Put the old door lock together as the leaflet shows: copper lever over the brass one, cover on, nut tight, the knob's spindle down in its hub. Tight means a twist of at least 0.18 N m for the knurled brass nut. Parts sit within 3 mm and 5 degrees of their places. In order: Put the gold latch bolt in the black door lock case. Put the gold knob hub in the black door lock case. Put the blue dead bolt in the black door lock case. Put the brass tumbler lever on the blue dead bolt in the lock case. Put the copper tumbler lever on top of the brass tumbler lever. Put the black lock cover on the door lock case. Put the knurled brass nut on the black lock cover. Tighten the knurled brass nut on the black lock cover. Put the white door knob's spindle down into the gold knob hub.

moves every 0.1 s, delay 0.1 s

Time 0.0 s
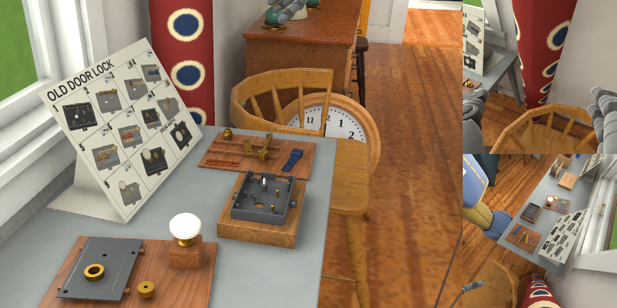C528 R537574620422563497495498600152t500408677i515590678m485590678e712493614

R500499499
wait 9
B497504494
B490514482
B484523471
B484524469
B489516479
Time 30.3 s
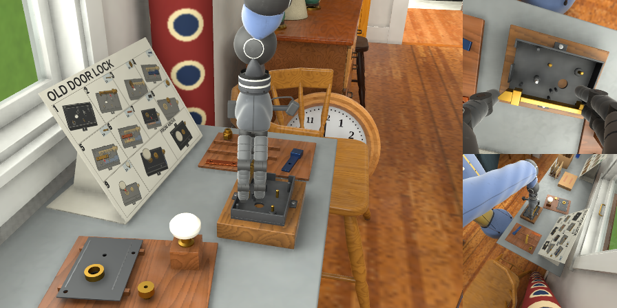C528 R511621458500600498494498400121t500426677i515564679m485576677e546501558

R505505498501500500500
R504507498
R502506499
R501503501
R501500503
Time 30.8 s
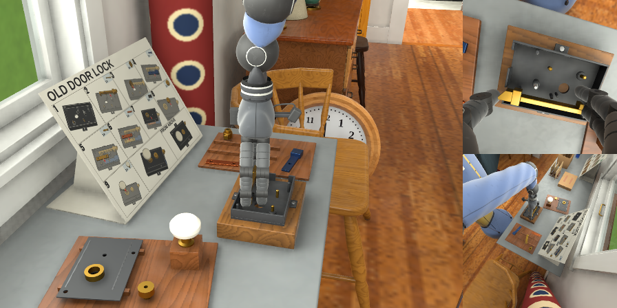C528 R512624458500600499494499400121t500426677i515564679m485576677e545503557

R502499506
R503499507
R502498505
R501499501
R501502499
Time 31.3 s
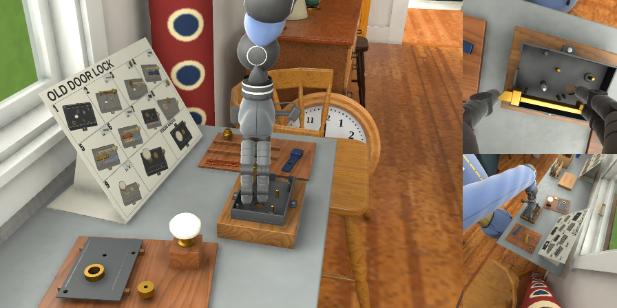C528 R512625461500600498494498400121t500426677i515564679m485576677e547504560

R501504499
hold
R501499499
hold
hold
R501501499
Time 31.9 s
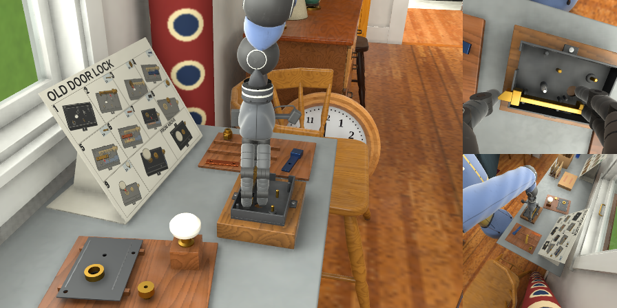C528 R512626461500600498494498400121t500426677i515564679m485576677e546505560

R501503499
R501503499
R501502499t500506501m500490502
Rt500502500m500497500
Rt500499500i500501500m500501500
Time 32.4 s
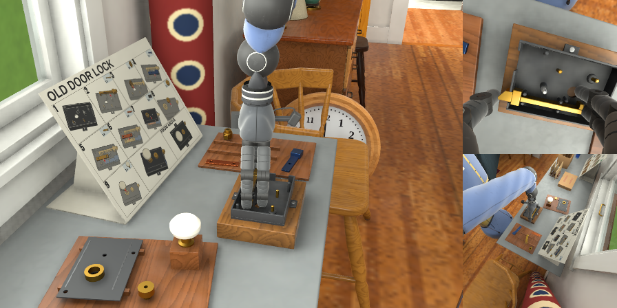C528 R512627461500600498494498400121t500426677i515564679m485576677e546506560

Rt500498500i500503500m500502500
Rt500497500i500504500m500503500
Rt500496500i500506500m500504500
Rt500494500i500515500m500505501
Rt500496500i500518499m500501501
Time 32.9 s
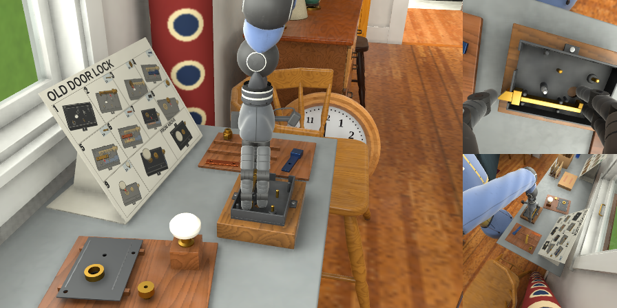C528 R512628461500600497494497400133t500420676i515570679m485582677e546506560

Ri500517498
Ri500510498
R501497499i500501500m500498500
R501488499i500495501
R501478500t500505500i500494501m500496500e506486503
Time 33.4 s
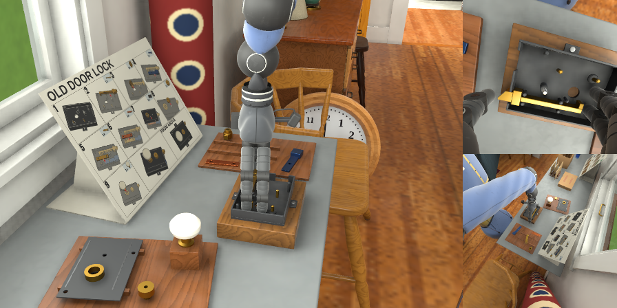C528 R512627461500600498494498400142t500418676i515586677m485580678e546506560

R500472505500497502500t500512500i500487500m500488500
R500470511500494506500t500510500i500488500m500488500
R499474522500489518500t500507500i500488500m500488500
R498480531500484530500t500504500i500488500m500488500
R496484542504479528500t500504500i500488500m500488500e541501553
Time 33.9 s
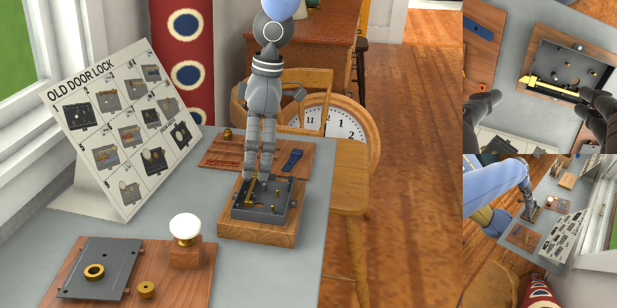C528 R510613470475597496510499401112t500431677i515567678m485564678e558498574

R493487552510474519500t500506500i500488500m500488500e542503549
R489490557515472510500t500508500i500488500m500488500e540507545
R488494560518471504500t500509500i500488500m500488500e537511540
R487499563519471501500t500509500i500488500m500488500e535513536
R488502562518472500500t500509500i500488500m500488500e534515533
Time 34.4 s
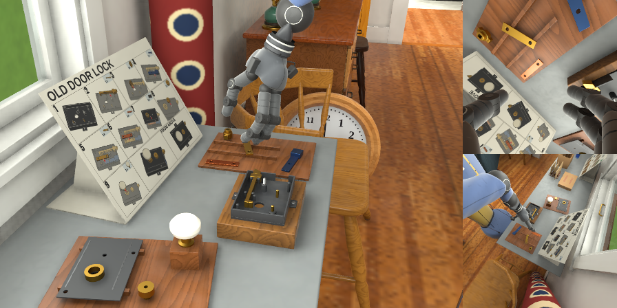C528 R504609502460591501557526422083t500442677i515548678m485546678e579501596

R488506558514474493500t500509500i500488500m500488500e527514525
R488508553510476483500t500510500i500488500m500488500e513509512
R487512548506478475500t500512500i500488500m500488500e496505499
R487519544501479470500t500512500i500488500m500488500e481504488
R490523535498485475500t500512500i500488500m500490500e476503483
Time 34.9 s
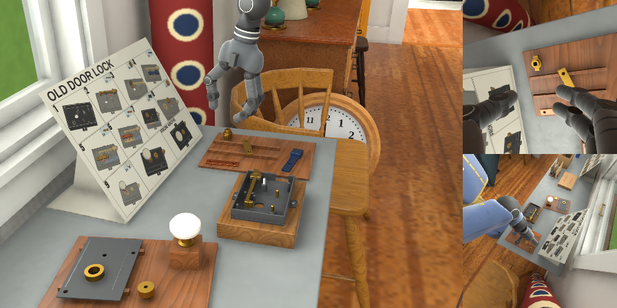C528 R499615528486599502589514457052t500456677i515532678m485529678e586505602

R495522520499493488500t500512500i500495500m500495500e485507491
R500515509t500512500i500495500m500497500
R502506502501499500500t500512500i500497500
Rt500501499i500496499m500497499
Rt500503500i500498500m500499500
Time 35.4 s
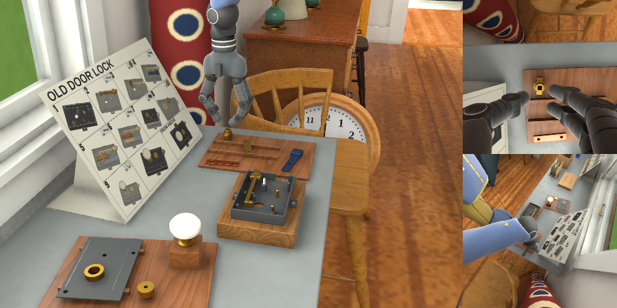C528 R497623536503600499594497467025t500474677i515522678m485521678e579507598

Rt500502500i500499500m500499500
R501499500t500507498i500497499m500497499
R501499500500501500500t500501500i500499500m500499500
R501500499500506500500t500502499i500498499m500498499
R501501499500511500500t500500501i500502501m500502501
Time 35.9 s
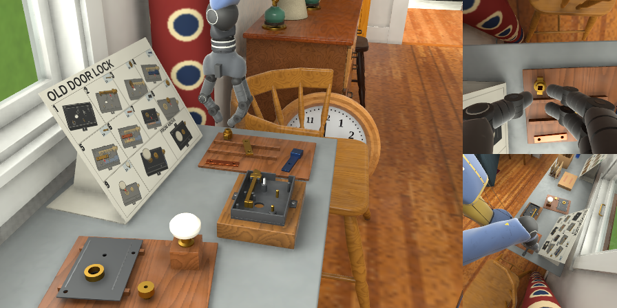C528 R497624537503600499594497465020t500477676i515520677m485519677e579508598

R501502500500513500500t500501500i500499500m500499500
R500502500500514501500t500504499i500497499m500497499
R500502500500514501500t500500501i500501500m500501500
R501502499500513500500t500499501
R501502499500513500500m500503501e499503500
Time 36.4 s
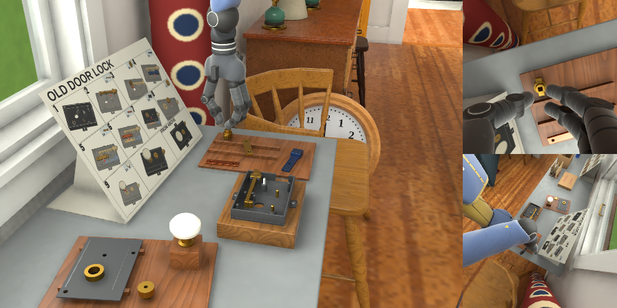C528 R497626537502600499581497441019t500478676i515520677m485519677e580511600

R500503499500513500500
R501506500500508500500
R501510500
R501510499
R501508499
